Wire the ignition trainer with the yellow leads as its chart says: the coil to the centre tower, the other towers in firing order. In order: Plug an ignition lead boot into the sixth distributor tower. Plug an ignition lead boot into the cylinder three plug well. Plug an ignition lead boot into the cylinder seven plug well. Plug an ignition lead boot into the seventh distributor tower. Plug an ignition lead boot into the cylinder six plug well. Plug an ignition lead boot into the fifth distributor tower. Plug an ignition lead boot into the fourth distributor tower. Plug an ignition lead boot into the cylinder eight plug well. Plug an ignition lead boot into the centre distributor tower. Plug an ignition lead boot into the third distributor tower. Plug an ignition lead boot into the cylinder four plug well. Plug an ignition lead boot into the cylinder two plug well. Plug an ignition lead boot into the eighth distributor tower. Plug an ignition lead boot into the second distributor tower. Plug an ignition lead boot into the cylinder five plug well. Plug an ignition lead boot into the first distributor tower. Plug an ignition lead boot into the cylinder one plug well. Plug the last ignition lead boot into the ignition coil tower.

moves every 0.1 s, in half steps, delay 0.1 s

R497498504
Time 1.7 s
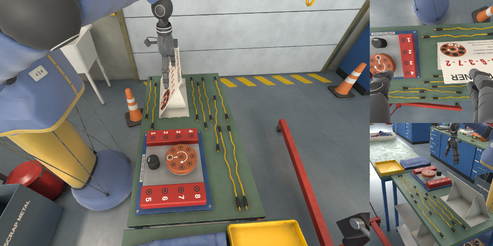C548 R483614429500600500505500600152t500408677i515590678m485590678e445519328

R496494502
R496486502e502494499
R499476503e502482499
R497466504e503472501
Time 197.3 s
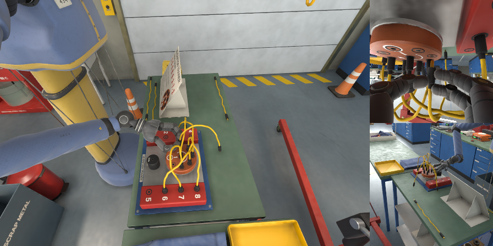C548 R495666368590540481522497598007t500483660i515514661m485511660e379583293

hold
R499498503i500485492
hold
hold
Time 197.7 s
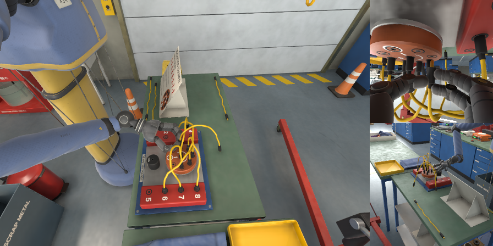C548 R495667368590540481522497598007t500483660i515514662m485511660e380583293

R499500503495500496500
R498506505492500493500
R498512505494500492500t500516490m500490494
R499512503495500494500
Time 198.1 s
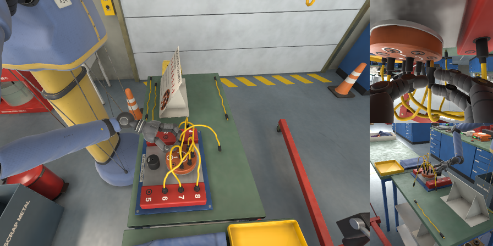C548 R496668368591537480521500598007t500483660i515514662m485511660e381586294

R498510501
R497508504
R497504504t500517489i500484491m500489493
Rt500519488i500483490m500487493
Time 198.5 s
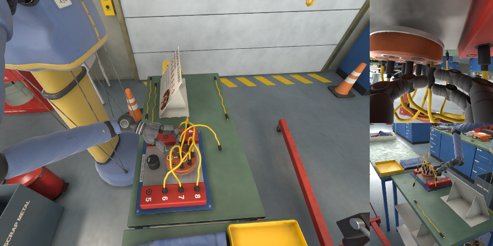C548 R496670368592535480521501598006t500483660i515514662m485511660e381589296

Rt500521486i500481489m500486492
hold
hold
hold
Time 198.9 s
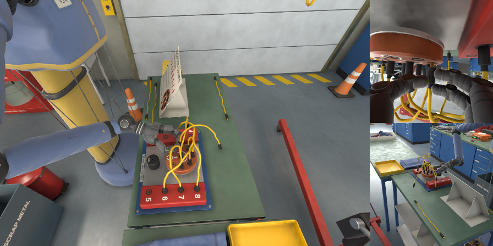C548 R496670368592534480521501598006t500483660i515514662m485511660e381589296

hold
hold
hold
hold
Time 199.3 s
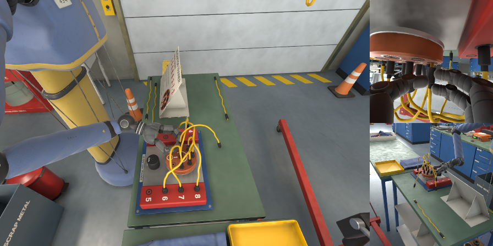C548 R496670368592534480521501598006t500483660i515514662m485511660e381589296

hold
hold
hold
R499506503
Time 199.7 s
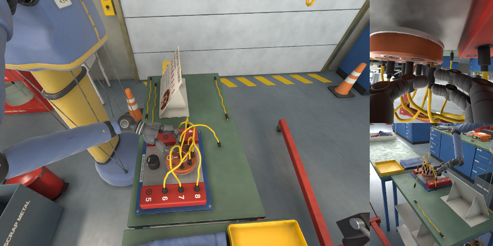C548 R496670368592534480521501598006t500483660i515514662m485511660e381589296

R499510503e504496500
R497514504e505498502
R497518504e504502503
R497520504
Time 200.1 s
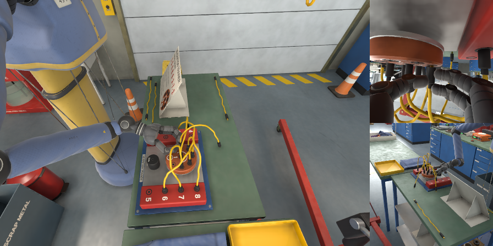C548 R495672368592534480521501598006t500483660i515514662m485511660e382589297

R497516504
R497516504501500502500
R497514504
R497506504
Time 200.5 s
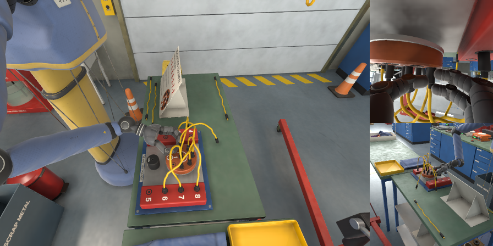C548 R495673368592534479522501598006t500483660i515514662m485511660e383590297

R497500504
R497498504
hold
hold
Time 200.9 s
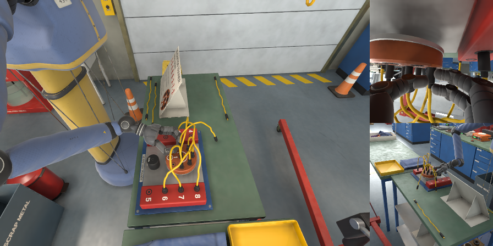C548 R495673368592535480521501598006t500483660i515514662m485511660e382590297

Rt500519488i500483490m500488493
Rt500508494i500494494m500498496
Rt500496497i500506497m500509499
Rt500491499i500510498m500513500
R497496504t500489500i500512500m500514502
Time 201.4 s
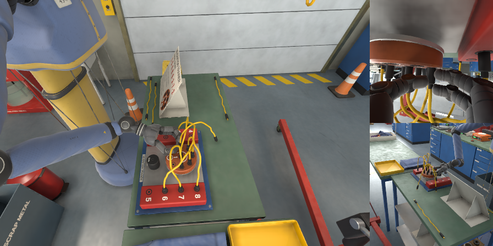C548 R495673368592535480521501598009t500483658i515515659m485514658e382590297

Rt500493501i500507501m500508502
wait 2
Rt500501500
Rm500499500
R495494503
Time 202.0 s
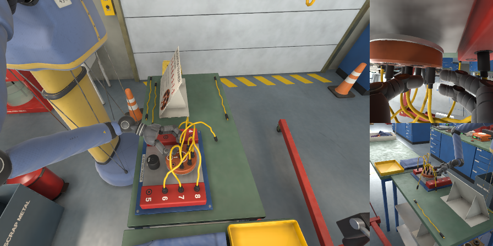C548 R495673368592535480521501598028t500474659i515524660m485525661e382590297

R488490504
R478476509498498501500
R464456514497496504500
R466434522491488509500e473448469
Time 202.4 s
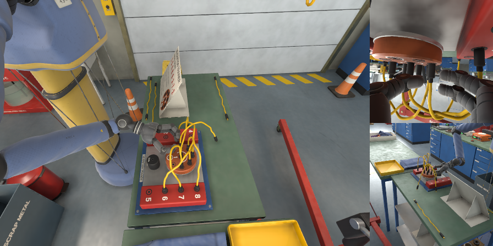C548 R492669369591536480520502598027t500475659i515524660m485524660e380589296

R483418533481474516500e473410456
R500416540476466519500e474390453
R510432537476464519500
R516446532475464517500
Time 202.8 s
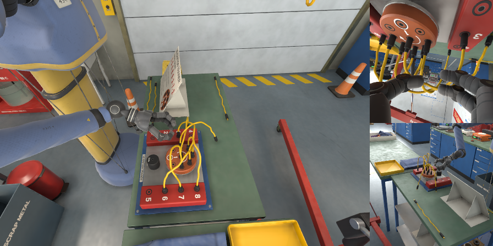C548 R489653376589544492500517598027t500475659i515524660m485524660e376574288

R517452529474464516500
R520456530477462516500
R525464530477462516500
R529468530477460516500
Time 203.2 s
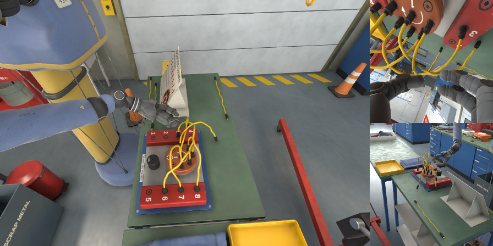C548 R494644383584553505473534590027t500475659i515524660m485524660e373557283

R532470531477458516500
R534474532478456518500
R545478535478452523500e569446507
R555480537477448525500e595444519
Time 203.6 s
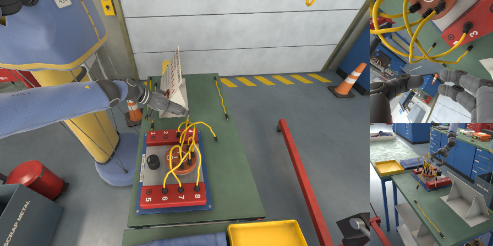C548 R501638390574564520443544569027t500475659i515524660m485524660e379547283

R560484534474446529500
R565490525474446533500e622466541
R570494518473446534500e629484550
R569498512472450533500e634480559
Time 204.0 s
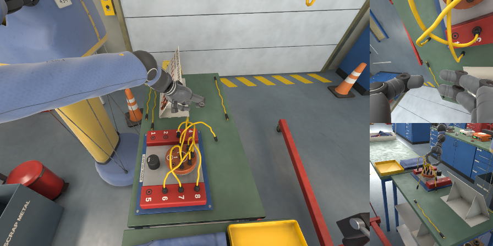C548 R515637396548582532413539531027t500475659i515524660m485524660e402537288

R567502504475452531500e635470570
R567504499476452528500e635462579
R567514495477452525500e631464588
R567526490481450521500e619474592
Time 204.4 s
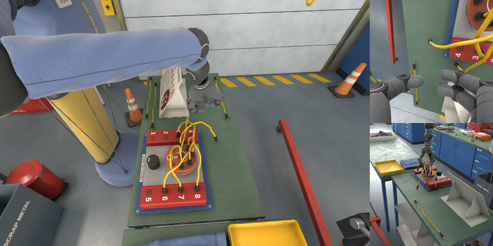C548 R529639396517594529403521490027t500475659i515524660m485524660e430531303

R566532488485448519500
R562542486487448518500
R555558485491446514500
R550566483497442511500
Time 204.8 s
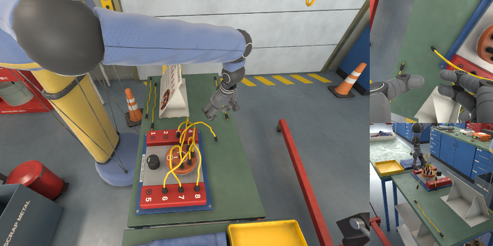C548 R542648393493597522413505451027t500475659i515524660m485524660e454527323

R541576483501440511500
R529590487506440508500
R518600491510440506500
R504594494511448503500
